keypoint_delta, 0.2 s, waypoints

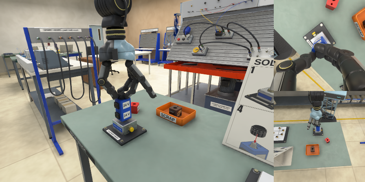R -64 173 486, 0 100 0, 100 0 2, 20, tips 0 -21 175, 30 -5 170, 0 23 177, -30 108 170. Camera 1135, -1 33 95, 100 4 0

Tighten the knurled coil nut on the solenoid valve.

R501499499516500503486500499t500528486i500493497m500474490r500497502
